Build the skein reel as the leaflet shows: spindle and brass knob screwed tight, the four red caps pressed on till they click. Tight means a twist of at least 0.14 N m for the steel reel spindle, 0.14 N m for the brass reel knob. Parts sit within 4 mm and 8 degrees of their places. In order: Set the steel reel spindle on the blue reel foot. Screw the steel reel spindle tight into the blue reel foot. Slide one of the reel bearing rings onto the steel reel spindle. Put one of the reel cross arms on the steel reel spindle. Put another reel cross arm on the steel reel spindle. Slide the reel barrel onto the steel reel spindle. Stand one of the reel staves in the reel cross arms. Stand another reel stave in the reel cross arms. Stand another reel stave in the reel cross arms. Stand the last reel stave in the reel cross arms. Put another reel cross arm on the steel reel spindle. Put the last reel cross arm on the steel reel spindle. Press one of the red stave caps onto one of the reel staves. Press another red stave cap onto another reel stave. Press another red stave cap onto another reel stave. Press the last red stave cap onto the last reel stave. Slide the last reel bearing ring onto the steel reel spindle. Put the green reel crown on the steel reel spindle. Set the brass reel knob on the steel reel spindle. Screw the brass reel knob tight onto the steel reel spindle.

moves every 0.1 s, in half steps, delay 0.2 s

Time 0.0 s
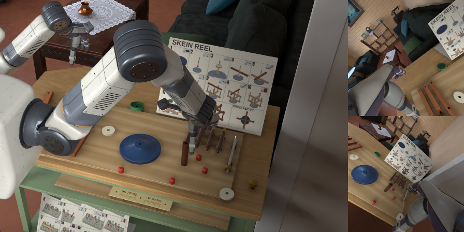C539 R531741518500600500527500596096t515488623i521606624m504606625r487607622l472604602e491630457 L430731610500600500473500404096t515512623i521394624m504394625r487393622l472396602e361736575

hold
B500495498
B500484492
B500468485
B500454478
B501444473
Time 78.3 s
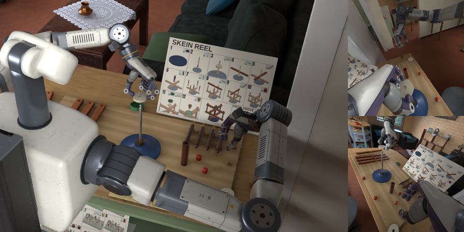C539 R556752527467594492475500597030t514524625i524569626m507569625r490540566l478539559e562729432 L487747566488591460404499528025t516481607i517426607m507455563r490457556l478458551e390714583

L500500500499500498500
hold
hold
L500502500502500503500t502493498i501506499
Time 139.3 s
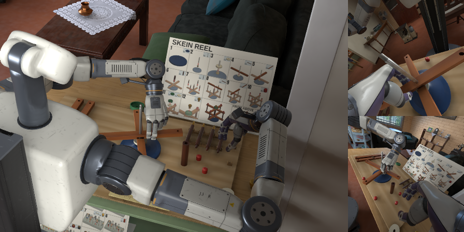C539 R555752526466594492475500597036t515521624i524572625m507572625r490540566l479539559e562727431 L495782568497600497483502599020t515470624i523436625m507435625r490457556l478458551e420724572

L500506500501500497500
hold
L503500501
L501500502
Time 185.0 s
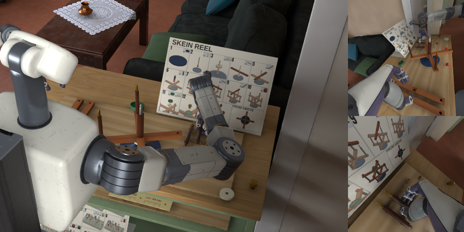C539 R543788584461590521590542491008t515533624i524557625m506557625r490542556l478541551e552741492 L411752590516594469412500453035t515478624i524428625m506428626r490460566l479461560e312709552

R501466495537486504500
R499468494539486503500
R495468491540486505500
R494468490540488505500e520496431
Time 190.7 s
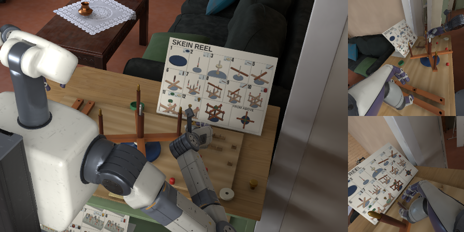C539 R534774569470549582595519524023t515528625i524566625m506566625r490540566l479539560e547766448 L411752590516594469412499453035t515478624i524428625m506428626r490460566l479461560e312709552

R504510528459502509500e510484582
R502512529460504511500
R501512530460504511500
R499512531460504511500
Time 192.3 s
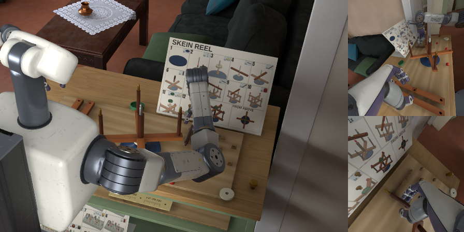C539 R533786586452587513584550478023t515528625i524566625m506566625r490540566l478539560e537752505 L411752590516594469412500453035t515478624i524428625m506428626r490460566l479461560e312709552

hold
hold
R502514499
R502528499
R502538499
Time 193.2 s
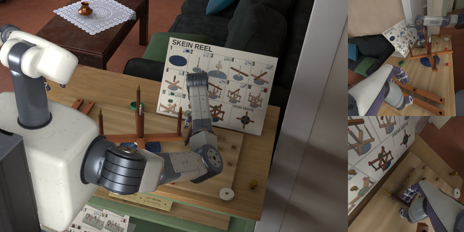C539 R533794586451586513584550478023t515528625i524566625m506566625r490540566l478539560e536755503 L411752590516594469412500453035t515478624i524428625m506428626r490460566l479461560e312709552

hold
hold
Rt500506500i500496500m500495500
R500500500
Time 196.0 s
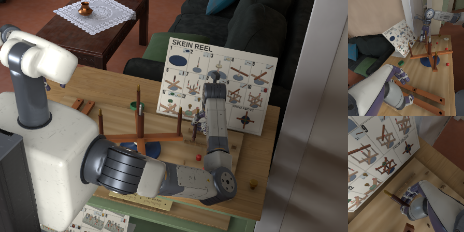C539 R538781580437570533577563513008t515535624i523559626m506559625r490543556l478542551e546759482 L411752590516594469412500453035t515478624i524428625m506428626r490460566l479461560e312709552

R507466459536484511500
R500466456536484511500
R495468455538482510500
R490472455538482510500e498514416
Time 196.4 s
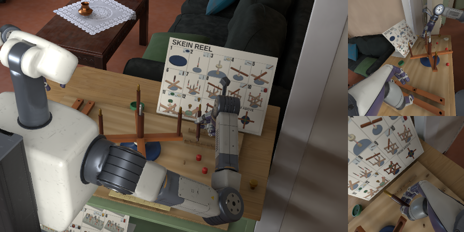C539 R539773573428555541569562538008t515535624i523559626m506559625r490543556l478542551e549763466 L411752590516594469412500453035t515478624i524428625m506428626r490460566l479461560e312709552

R482476453537484509500
R472478451537484509500
R464480449537484509500
R457484449537482509500
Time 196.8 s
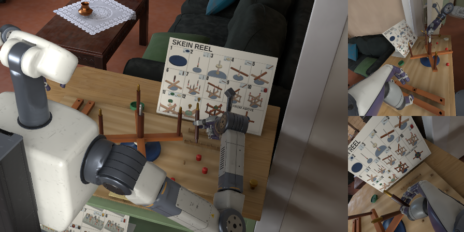C539 R535767564420540545560553560008t515535624i523559626m506559625r490543556l478542551e547766450 L411752590516594469412500453035t515478624i524428625m506428626r490460566l479461560e312709552

R450488448537482509500
R443492448537482509500
R436496444537482509500
R427500440538482506500t501517494
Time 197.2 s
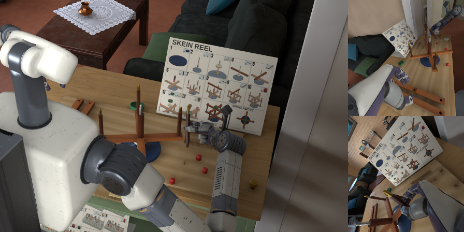C539 R525764553413524543549538578008t515535624i523559626m506559625r490543556l478542551e539772437 L411752590516594469412500453035t515478624i524428625m506428626r490460566l479461560e312709552

R417504439538482506500
R408510444538482506500
R408514451536482507500
R409516457534482508500
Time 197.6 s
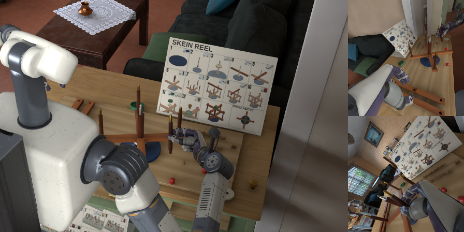C539 R509764541407510536538518591008t515535624i523559626m506559625r490543556l478542551e522781426 L411752590516594469412500453035t515478624i524428625m506428626r490460566l479461560e312709552

R423514466528484505500
R442510475518490504500
R467506487
R485504495503498501500
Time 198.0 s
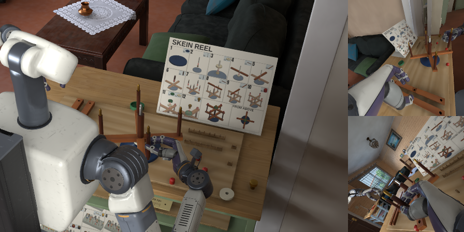C539 R494766534404500528528501596008t515535624i523559626m506559625r490543556l478542551e506787421 L411752590516594469412500453035t515478624i524428625m506428626r490460566l479461560e312709552

hold
hold
R501508497
R501514495503500501500
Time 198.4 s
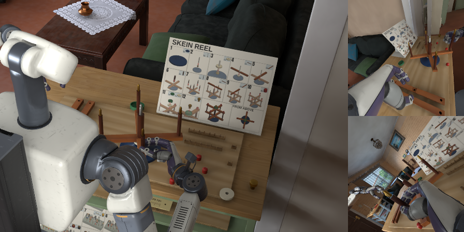C539 R492766533404500528528500596008t515535624i523559626m506559625r490543556l478542551e504787421 L411752590516594469412500453035t515478624i524428625m506428626r490460566l479461560e312709552

R501520495
R501520497
R500520500
R501518502
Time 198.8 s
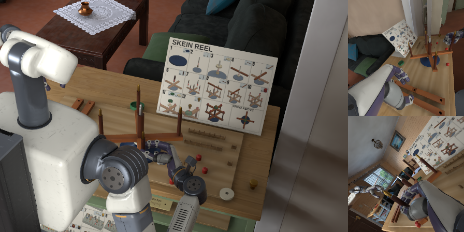C539 R492769532404499528528499596008t515535624i523559626m506559625r490543556l478542551e502787420 L411752590516594469412500453035t515478624i524428625m506428626r490460566l479461560e312709552

hold
R500504500
hold
hold
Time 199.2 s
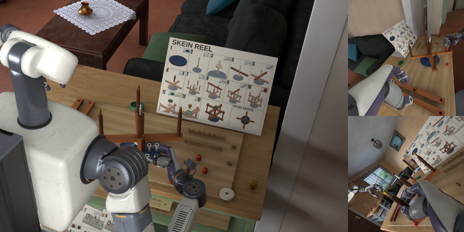C539 R492772532404499528528499596008t515535624i523559626m506559625r490543556l478542551e501788420 L411752590516594469412500453035t515478624i524428625m506428626r490460566l479461560e312709552

Rt501513496i499493497m500494497 L507516505503506501500i500499500
R503498498t500505499i500497499m500498499 L516532512507514501500t501496500i500501500m500503499r500500499l500499499
R518496495t500499500i500501500m500501500 L525548516513524502500t500500501i500499500m501501499r499500500l500499500
R532494491t500497500i500503500m500503500 L529552518517530502500t500496500i500502500m500502500r500500499l500500499
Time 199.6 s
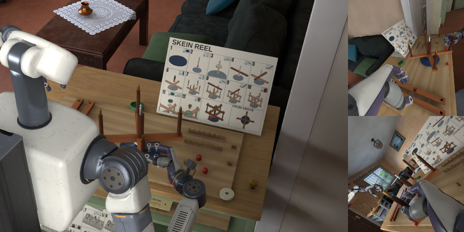C539 R492772532404499528528499596009t514534625i524559625m506559625r490543556l478542551e501787420 L413755591514594470410500457034t515477624i524428625m506429625r490460566l479461560e313709554

R536494491500498496500t500496500i500505500m500505500 L531556519519536501500t500501500i500501500m500499500r500500501l501500500
R533492493500496491500t501489500i500512500m500511500r500498503l500499501 L531556519519538501500
R534488495499492482500t501491500i500509500m500509500r500498506l501498505 L530558517517538502500m500499500
R541482495500490472500m500505500r500498506l500499504 L529558518518538504500e545512539
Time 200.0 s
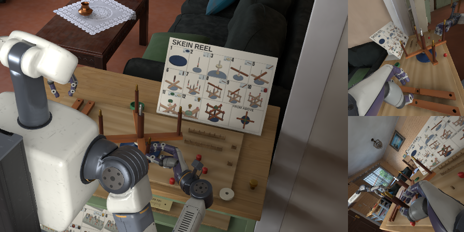C539 R498771530404502526526498596021t514529625i524565625m506565625r490542557l478541551e506786420 L418766595508598479402503479032t515476624i524429625m506429625r490460566l479461559e321711561

R549478497501488465500r500500503l500499503 L529560518520538503500e546512536
R554478497500486463500r500500502l500500502 L528560516519538501500
R556478498499486462500r500500502 L526560513517536502500
R556476498499486462500l501500502 L523554512517534502500
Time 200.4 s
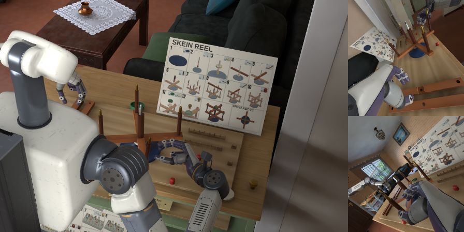C539 R508768529404522519518493598032t515523625i524570625m506570625r490540562l478540556e520781423 L424778599502600490400503506033t515477624i524429625m506429625r490460566l479461559e330714568

R556476498499486462500r500500502 L519542510514528501500
R556474498499486462500r500500502l500500502 L512530505510520501500
R555476499499486462500 L505516501
R556476501499486462500
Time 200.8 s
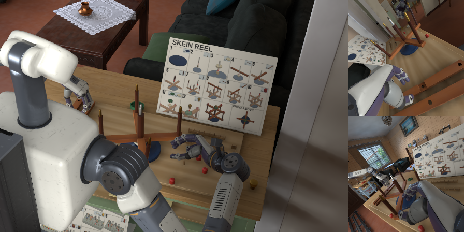C539 R519764529412547510506491599032t515523625i524570625m506570625r490540565l479540558e534773428 L427787601500600499403500525033t515477624i524429625m506429625r490460566l479461559e336719572

R555476499499486462500
R555474499500486463500l501499501
R554476497500486463500
R556476498499486462500
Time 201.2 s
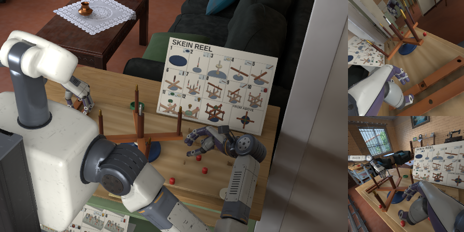C539 R531760528427568501494492599032t515523625i524570625m506570625r490540566l478539559e546763432 L428788601500600500403500526033t515477624i524429625m506429625r490460566l479461559e337719572

R558476497499486462500
R561476498499486462500
R562478499500488463500
R564476498501488465500
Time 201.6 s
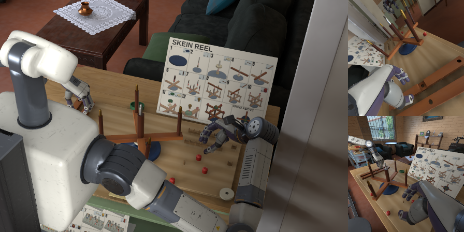C539 R543756527447585495483495598032t515523625i524570625m506570625r490540566l479539560e554752436 L428788601500600500403500526033t515477624i524429625m506429625r490460566l479461559e337719572

R554480497500490472500
R542484497498494480500
R524492498499496489500
hold
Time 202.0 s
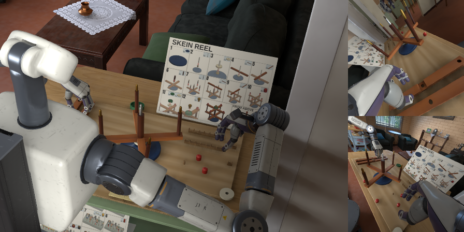C539 R555752527465593492476500597032t515523625i524570625m506570625r490540566l479539560e559745439 L428787601500600500403500526033t515477624i524429625m506429625r490460566l479461559e337719572

hold
hold
L499514503
L499530503
L501540502
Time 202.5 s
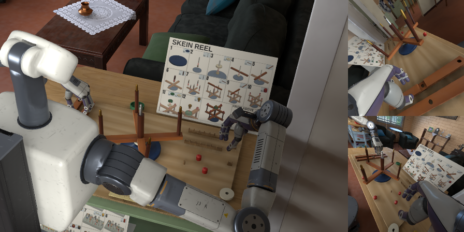C539 R556752527467594491475500597032t515523625i524570625m506570625r490540566l479539560e559744439 L427788602500600500403500526033t515477624i524429625m506429625r490460566l479461559e337719572

L500540500
L500536500e509510504
L499530498
L502516499
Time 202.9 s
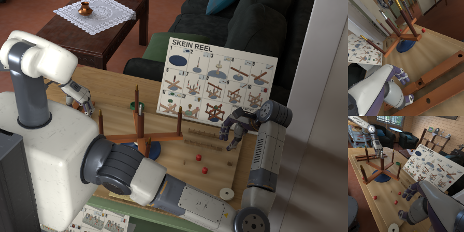C539 R556752527467594491475500597032t515523625i524570625m506570625r490540566l479539560e559744439 L427796602500600500403500526033t515477624i524429625m506429625r490460566l479461559e338723573

hold
hold
L500500500t500495500i500504500m500504500
hold
Li500504500m500504500
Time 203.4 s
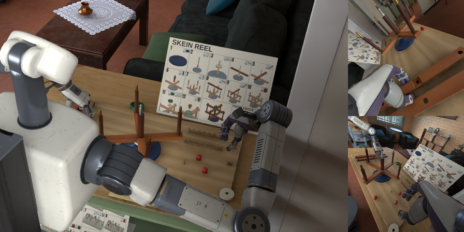C539 R556752527467594491475500597032t515523625i524570625m506570625r490540566l479539560e559744439 L428798602500600500403500526033t515477624i524429625m506429625r490460566l479461559e339723573

Lt500496500i500504500m500504500
Lt500499500i500504500m500504500
Lt500496499i500501499m500502499r500500499
Lt501484495i499506498m500506497r500500497l500500498
Lt503472490i498511496m500511495
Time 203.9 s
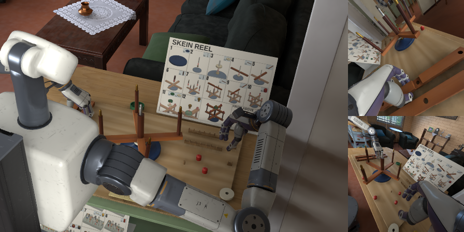C539 R556752527467594491475500597032t515523625i524570625m506570625r490540566l479539560e559744439 L428798602500600500403500526024t515473625i524434625m506434625r490460566l479461559e339723573

Lt503470489i498514496m500513495r500500497l500500497
Li498515495m499514494r500500497
Lt503472489m499515494r500500497l501499498
L500500500r500500497l501499498
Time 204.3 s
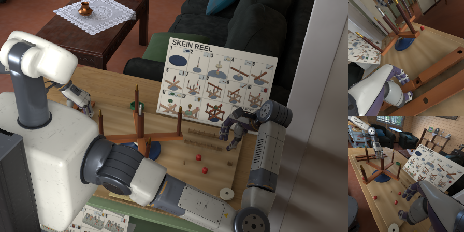C539 R556752527467594491475500597032t515523625i524570625m506570625r490540566l479539560e559744439 L428798602500600500403500526020t515470624i523434625m506434625r490460562l479461556e339723573

L500492500r500500497l500499498
L500476500
L502452499r500499497l500500498
L503428498
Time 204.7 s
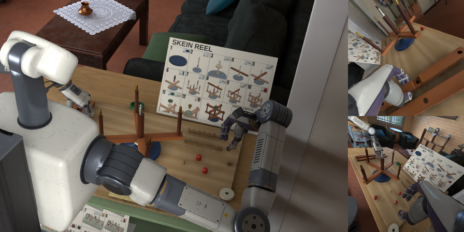C539 R556752527467594491475500597032t515523625i524570625m506570625r490540566l479539560e559744439 L428796602500600500403500526020t515470624i523435625m506435625r490460559l479459554e338722573

L509408495m499514494l500499498e490458499
L517392490
L528388484r500499499
L537392481497496499500
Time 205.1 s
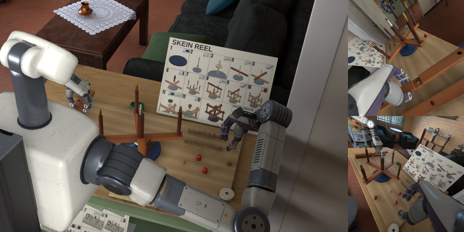C539 R556752527467594491475500597032t515523625i524570625m506570625r490540566l479539560e559744439 L429780601500600500403500526020t515470624i523435625m506435625r490459557l478459552e336715573

L549400477496492500500e523460512
Re498502501 L561406470495488499500r499498499e531454514
L573414466493486499500
L582426462493482499500
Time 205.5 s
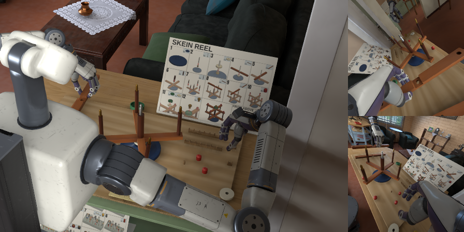C539 R556752527467594491475500597032t515523625i524570625m506570625r490540566l479539560e559744439 L438759596500600498402501521020t515470624i523435625m506435625r490458556l478458551e340707575

L591434462494480501500
L595448457494478501500e571454519
L601460454496476500500e576452517
L604470452496474500500e583450513
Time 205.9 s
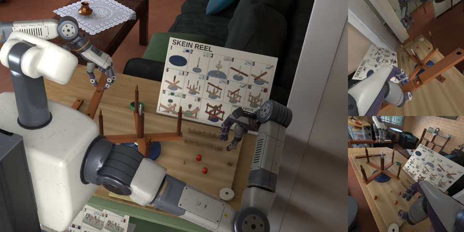C539 R556752527467594491475500597032t515523625i524570625m506570625r490540566l479539560e559744439 L456746588500600494400501508020t515470624i523435625m506435625r490457556l478458551e352699579

L604484452500474500500e592452508
L603496455505476501500e598452502
L587506462510480501500e588456496
L564512471512486500500e570468494
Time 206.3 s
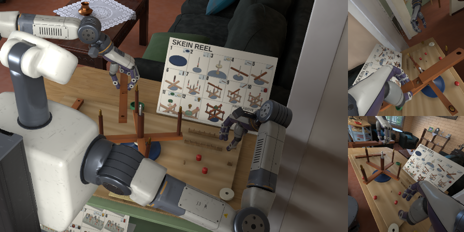C539 R556752527467594491475500597032t515523625i524570625m506570625r490540566l479539560e559745439 L476742579500600494400500491020t515470624i523435625m506435625r490457556l478458551e370689580

L536512482509492500500
L514508492
hold
hold
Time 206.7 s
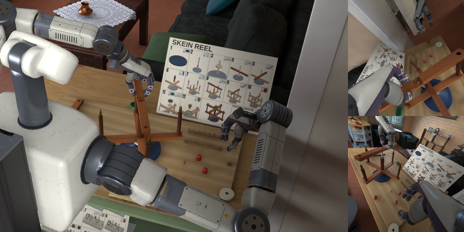C539 R556752527467594491475500597032t515523625i524570625m506570625r490540566l479539560e559744439 L486744575500600500401500485020t515470624i523435625m506435625r490457556l478458551e380685580

hold
L500504500497502499500
L498508501492502498500
L498512501
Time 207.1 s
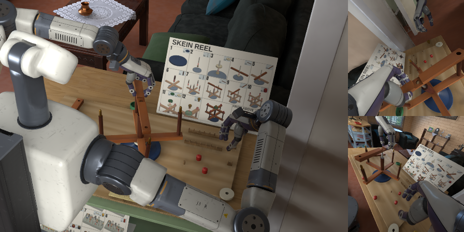C539 R556752527467594491475500597032t515523625i524570625m506570625r490540566l479539560e559744439 L485745575500600499401500485020t515470624i523435625m506435625r490457556l478458551e380685580

L498516501
L500518500
L500518500
L500518500
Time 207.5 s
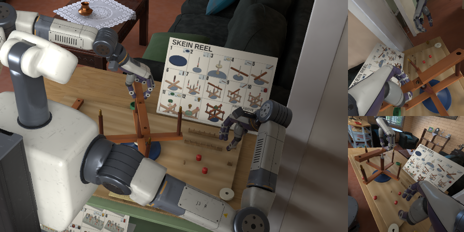C539 R556752527467594491475500597032t515523625i524570625m506570625r490540566l479539560e559744439 L485748575501600496401500485020t515470624i523435625m506435625r490457556l478458551e379688581

L500518500
L500512500
hold
hold
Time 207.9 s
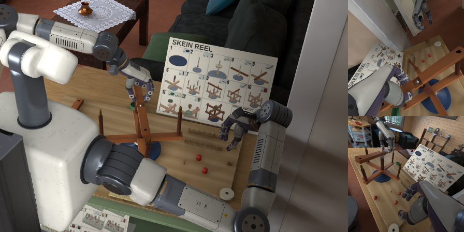C539 R556752527467594491475500597032t515523625i524570625m506570625r490540566l479539560e559744439 L485751575501600496401500485020t515470624i523435625m506435625r490457556l478458551e379690581

L500508500
L500514500
L500520500
L500520500
L500520500
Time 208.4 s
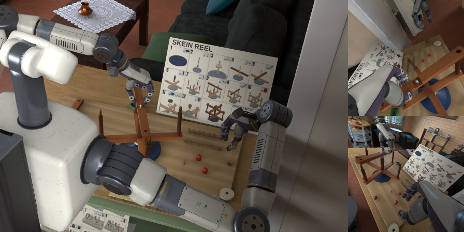C539 R556752527467594491475500597032t515523625i524570625m506570625r490540566l479539560e559744439 L485753575501600496401500485020t515470624i523435625m506435625r490457556l478458551e380691581

L500518500e504502500
L500518500
hold
Lt502472488i499514496
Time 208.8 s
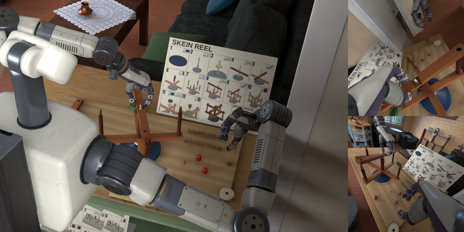C539 R556752526467594491475500597032t515523625i524570625m506570625r490540566l479539560e559745439 L485755575502600496401501485020t515470624i523435625m506435624r490457556l478458551e380691581

hold
hold
L498504501
L498492501
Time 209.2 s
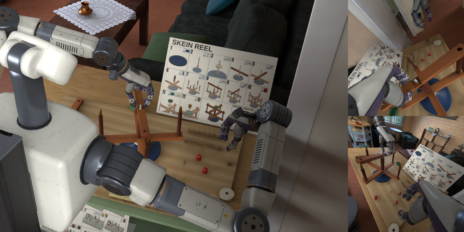C539 R556752526467594491475500597032t515523625i524570625m506570625r490540566l479539560e559745439 L485755575502600496401501485020t515470624i524435625m506435624r490457556l478458551e380691581

L500480500
L500470500
L500464500
L500464500
